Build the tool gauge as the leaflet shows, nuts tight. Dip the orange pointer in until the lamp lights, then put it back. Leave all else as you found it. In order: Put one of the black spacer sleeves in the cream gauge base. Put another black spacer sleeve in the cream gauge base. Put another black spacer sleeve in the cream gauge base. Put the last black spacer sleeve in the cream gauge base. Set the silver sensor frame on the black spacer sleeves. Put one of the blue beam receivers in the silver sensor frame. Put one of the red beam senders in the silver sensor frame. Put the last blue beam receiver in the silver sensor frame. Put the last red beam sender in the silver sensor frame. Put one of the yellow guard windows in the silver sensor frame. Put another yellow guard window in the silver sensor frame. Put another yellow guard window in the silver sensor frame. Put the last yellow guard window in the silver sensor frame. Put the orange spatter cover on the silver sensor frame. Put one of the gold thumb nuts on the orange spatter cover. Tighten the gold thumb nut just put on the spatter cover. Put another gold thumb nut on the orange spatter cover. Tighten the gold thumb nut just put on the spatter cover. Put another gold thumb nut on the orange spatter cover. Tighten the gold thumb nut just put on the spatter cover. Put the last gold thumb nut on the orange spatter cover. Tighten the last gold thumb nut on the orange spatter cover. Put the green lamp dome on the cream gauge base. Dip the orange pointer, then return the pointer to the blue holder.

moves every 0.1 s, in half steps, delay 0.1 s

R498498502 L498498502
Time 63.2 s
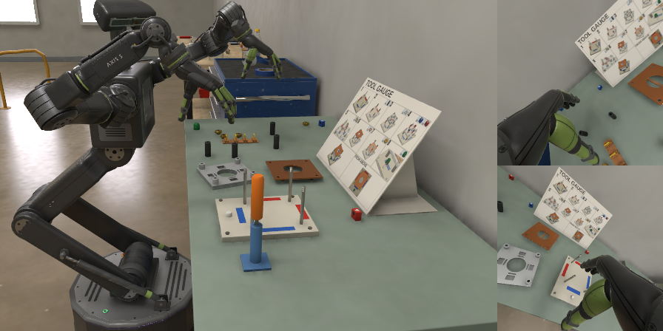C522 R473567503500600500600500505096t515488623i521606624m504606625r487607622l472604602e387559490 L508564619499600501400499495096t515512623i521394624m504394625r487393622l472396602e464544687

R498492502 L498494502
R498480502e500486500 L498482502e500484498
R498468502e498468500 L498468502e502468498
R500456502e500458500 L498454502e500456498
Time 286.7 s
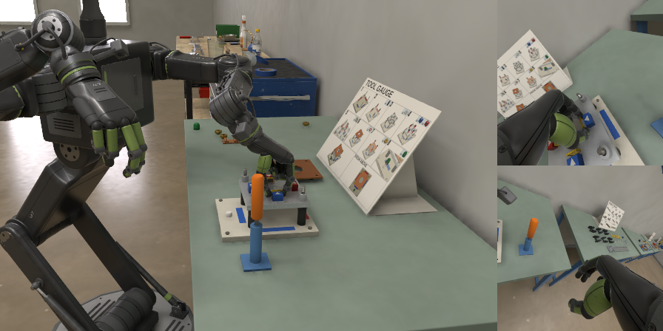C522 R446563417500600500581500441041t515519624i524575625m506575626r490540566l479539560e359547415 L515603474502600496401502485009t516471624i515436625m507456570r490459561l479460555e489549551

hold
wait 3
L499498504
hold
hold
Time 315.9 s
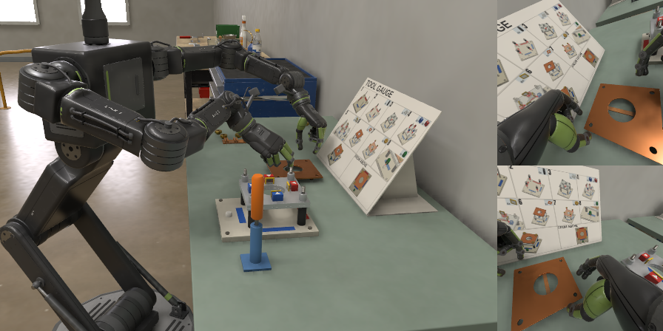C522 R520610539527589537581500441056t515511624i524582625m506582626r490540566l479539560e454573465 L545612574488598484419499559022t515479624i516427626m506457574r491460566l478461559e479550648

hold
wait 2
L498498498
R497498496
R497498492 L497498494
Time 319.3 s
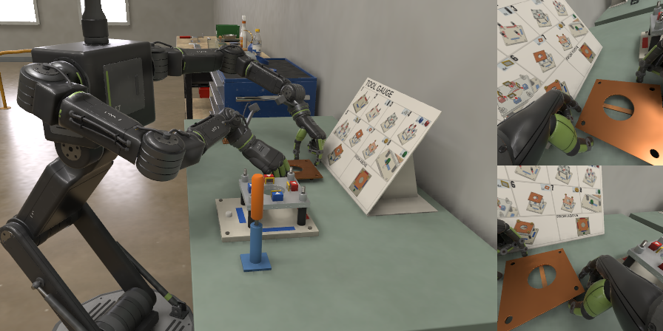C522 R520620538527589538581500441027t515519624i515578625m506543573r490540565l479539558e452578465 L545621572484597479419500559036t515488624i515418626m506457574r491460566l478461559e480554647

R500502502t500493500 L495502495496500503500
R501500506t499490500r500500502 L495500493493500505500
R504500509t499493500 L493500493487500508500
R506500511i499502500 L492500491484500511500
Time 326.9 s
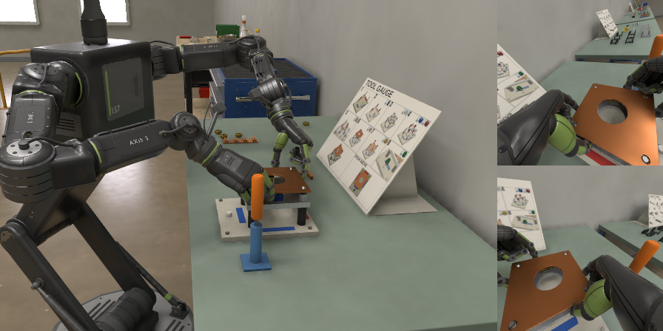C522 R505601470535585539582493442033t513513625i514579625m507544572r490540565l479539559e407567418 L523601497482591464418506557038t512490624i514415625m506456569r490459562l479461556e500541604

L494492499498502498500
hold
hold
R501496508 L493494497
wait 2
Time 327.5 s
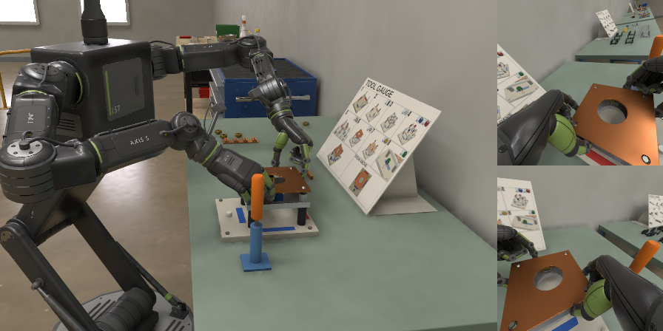C522 R505601470535585539581493442033t513513624i514579625m507544572r490540565l479539559e407567418 L523601497482591464418507557038t512490624i514415625m506456569r490459562l479461556e500541604

hold
R499498504t501501500i500499500 L496492501t501498500i501503500
R496498501t501500500i500499500 L498492502t500499500i500500501
R495498497t500498500i500502500 L501494506t500501500i500499500
R494496491t499495500i500505500 L504494509
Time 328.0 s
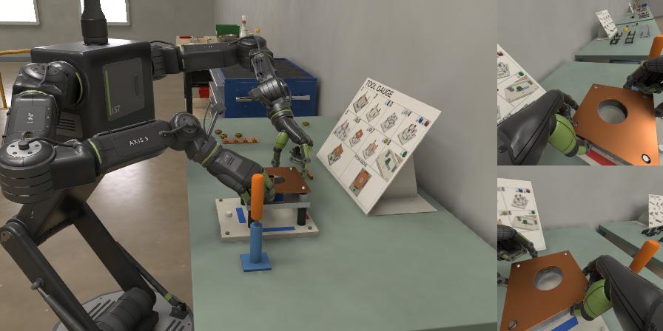C522 R504601470535585539582493443033t513514624i514579625m507544572r490540565l479539559e407567418 L523601498482591464418507557039t512490624i513415625m506456569r490459562l479461556e500542604

R492496489t498495500 L506496513
R490496488 L507496515
R490494488 L509496517t501500500m500500501r500500501l500500501
R492488489t502500500i501501500 L509490515t502500500i501501500m500500503r500500502l500500502
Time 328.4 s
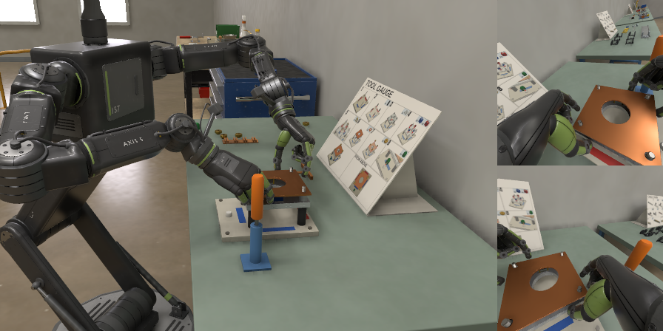C522 R503601467535585539581493442040t512509624i514584625m507544573r490540565l479539559e404567417 L525600500482591463419507558040t512491624i513414625m506456569r490459561l479461556e500541606

R495470493m500500501r500500501 L504470509t502500500m500500504r500501503
R495450497t502500500 L499452508t502501500r500501503l500500502
R482434489494500503500l500500501 L502450534502494498500i501500500m500500502r500500502
R465426474489502508500t501500500m500500501 L508460568504490497500e483476552
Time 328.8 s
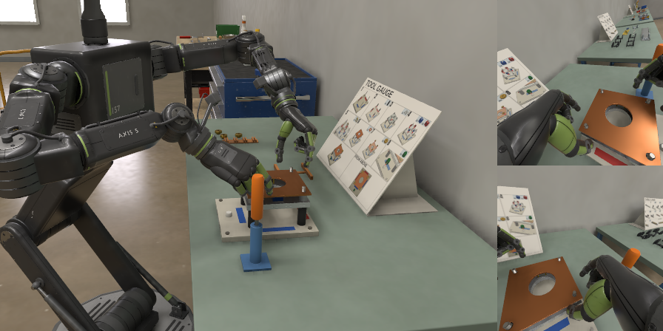C522 R502593465535585539581493443041t514509624i515585626m507544574r490540566l479539559e402564416 L526593502482591463418507557040t514491624i514415625m506457573r490460565l478461559e499539609

R445432455486502513500 L511478592506486499500r500500501e476482569
R432444441484500515500 L513494603506484499500e473494572
R427456434484500515500 L513502605506482499500e469502573
R425464432484502515500 L513504605508482499500e465508574
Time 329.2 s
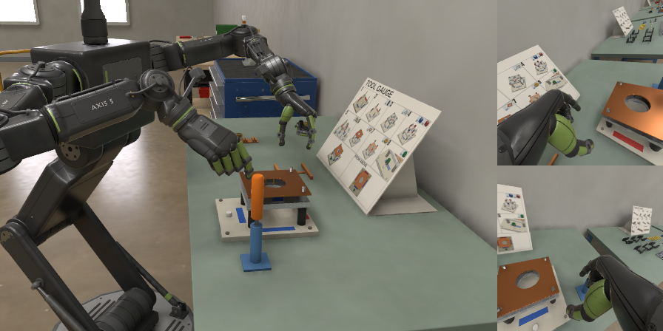C522 R489580454527592529581494442041t515509624i515585626m507544574r490540566l478539560e394555413 L530590523488593465412507548041t514492624i515415625m506457574r491460566l478461559e494535623

R425466432482502515500 L513506605508484499500e462506568
R425466434482500515500 L515508605508484499500t501500500
R425464434484500515500 L517508607508482499500
R425464434484502515500 L518506609508482499500
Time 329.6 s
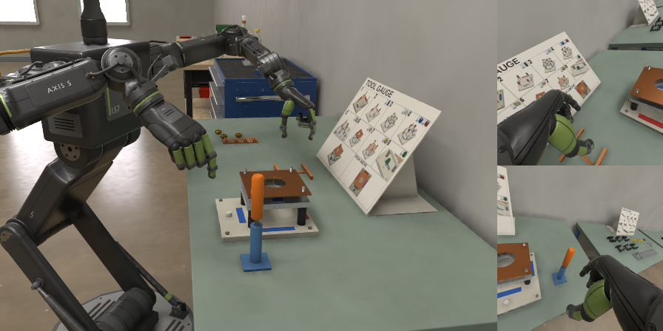C522 R472573439517597517581496442041t515509624i515585626m507544574r490540566l478539560e379550412 L534591546494595469407506536041t515492624i515415625m506457574r491460566l478461559e485537639

R427464436484502515500 L517504607508484499500
R430468438484502515500 L519504606508484501500
R437472444486502515500 L519504604508482501500
R449478454488500512500 L517504605508482501500
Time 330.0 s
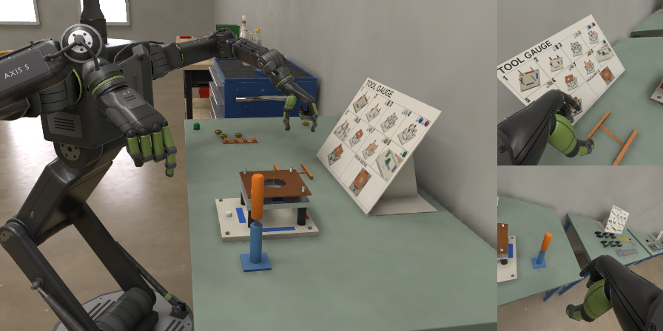C522 R456566425507600506581498441041t515509624i515585626m507544574r490540566l478539560e366548413 L539593569498596474403504524041t515492624i515415625m506457574r491460566l478461559e475541652

R463482466491500508500 L515504607508482499500
R473486476493500505500 L515506607508482499500
R485492486 L518510609508482501500
L520512608507484503500
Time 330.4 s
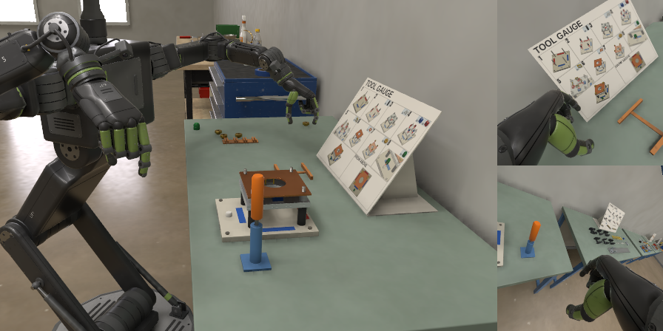C522 R448563418501600499581499441041t515509624i515585626m507544574r490540566l478539560e360547415 L543595593502598479401504510041t515492624i515415625m506457574r491460566l478461559e464546660

R500498500 L517512607506484501500
L515512605508482501500
L513510603508482501500
L515506603508482501500
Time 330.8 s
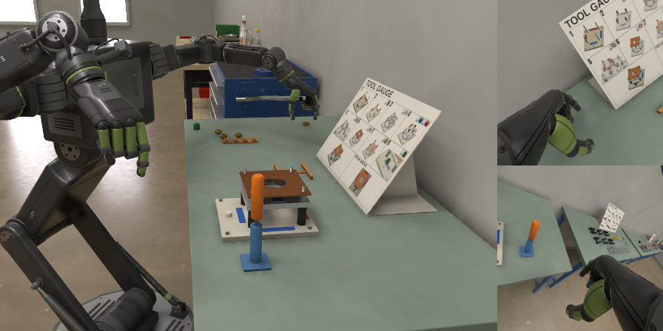C522 R448563418501600499581499441041t515509624i515585626m507544574r490540566l478539560e360547415 L547598617503599484400502497041t515492624i515415625m506457574r491460566l478461559e457549665

L517504605509482502500
L517506605507482503500
L515508605507482503500
L515506605509482502500
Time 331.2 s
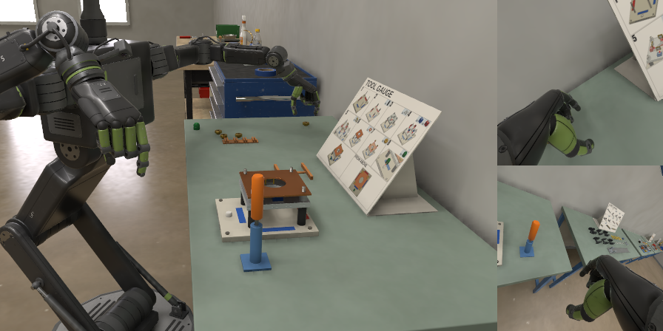C522 R448563418501600499581499441041t515509624i515585626m507544574r490540566l478539560e360547415 L551599640503599490401501484041t515492624i515415625m506457574r491460566l478461559e453550666

L515508603509482502500
L515510605507482503500
L517512603506484501500
L516514599508484501500
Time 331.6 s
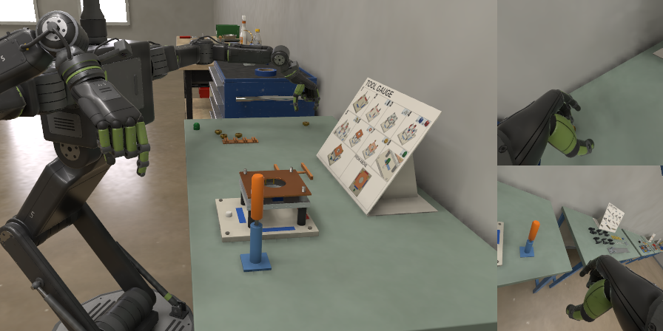C522 R448563418501600499581499441041t515509624i515585626m507544574r490540566l478539560e360547415 L554602664501600495404500471041t515492624i515415625m506457574r491460566l478461559e454550666

L514518585507486503500
Re500502500 L512522567505488503500e530488484
L508526541504492501500
L504524522504494499500
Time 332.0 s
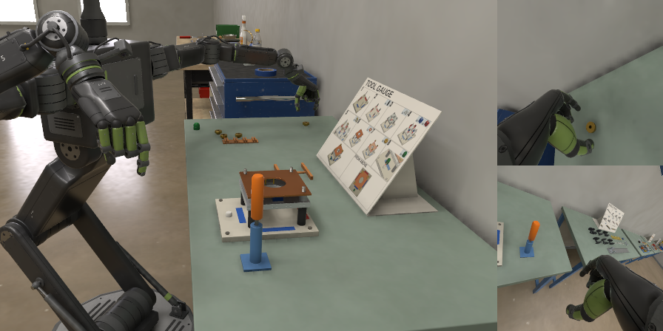C522 R448563418501600499581499441041t515509624i515585626m507544574r490540566l478539560e360547415 L558607680499600498407499462041t515492624i515415625m506457574r491460566l478461559e460549663

L499518506
hold
hold
hold
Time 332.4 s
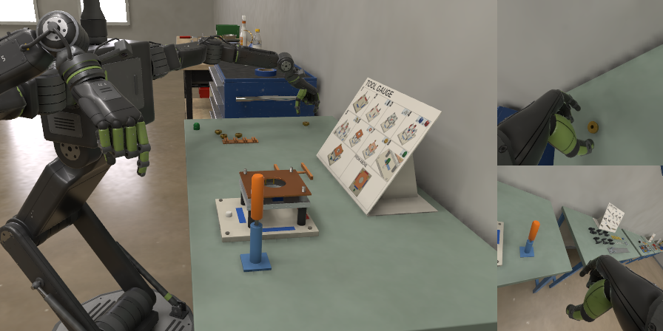C522 R448563418501600499581499441041t515509624i515585626m507544574r490540566l478539560e360547415 L558610682499600500408499460041t515492624i515415625m506457574r491460566l478461559e462549662

hold
R500500500
L500496500
hold
R498500498
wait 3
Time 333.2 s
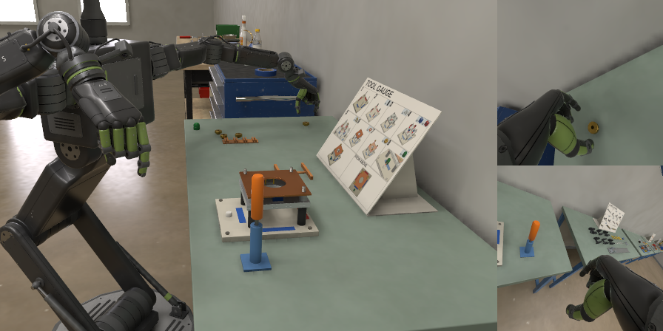C522 R448563418501600499581499441041t515509624i515585626m507544574r490540566l478539560e360547415 L558610682499600500408499460041t515492624i515415625m506457574r491460566l478461559e462548662

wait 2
Li500499500m500500501
Lt500505501i502494501m499499512
Lt500512501i505488501m499489532
Lt500517500i506482499m499460547
Lt500515498i506488499m501441538
Lt500509498i504492498m501455518
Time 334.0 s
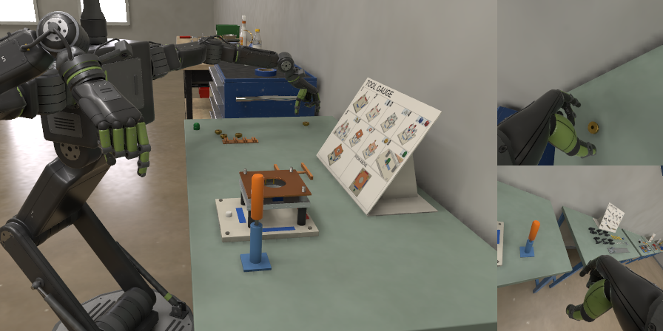C522 R448563418501600499581499441041t515509624i515585626m507544574r490540566l478539560e360547415 L558610682499600500408499460055t515500625i518406626m505453597r491460566l478461559e462548662

Lm501474502
Lm501489499
Lm500493500
Lt500492501i500505501m500506500
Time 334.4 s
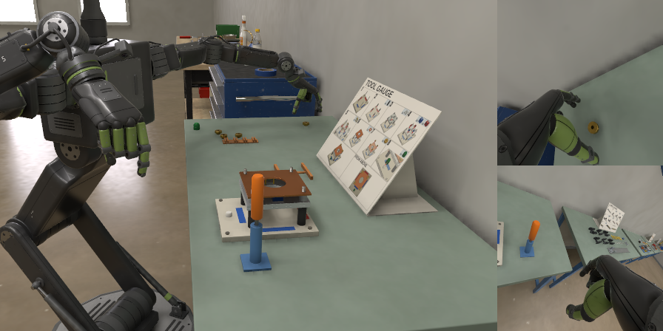C522 R448563418501600499581499441041t515509624i515585626m507544574r490540566l478539560e360547415 L558610682499600500408499460096t515512623i523395624m506397625r491460566l478461559e462548662

L498504498t500483501i500516501m500513500
L498514498i500516501
L496522501t500487500i500513500m500512500
L496526501502498500500t500486500i500512500m500512500
